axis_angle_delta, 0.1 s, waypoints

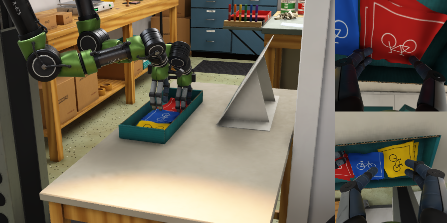R 461 92 103, 0 0 -100, 0 -100 0, 60, tips 0 -39 145, 12 38 146, -12 38 146. L 480 310 21, -1 1 -100, 0 100 1, 82, tips 0 49 146, 12 -48 147, -12 -51 147. Base. Camera 1005 -1366 621, -32 89 -34, 94 33 -1

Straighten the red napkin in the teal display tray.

right position: 0.1 0.0 -0.1; gripper: 6.0; thumb: 0.0 0.0 0.0; index: 0.0 0.0 0.0; middle: 0.0 0.1 0.0
left position: 0.1 0.0 -0.2; rotation: 0.67 0.72 0.18 0.6; gripper: 5.5; thumb: 0.0 -1.5 -0.1; index: 0.0 1.3 -0.1; middle: 0.0 1.4 0.0
base: 0.0 0.0 0.0
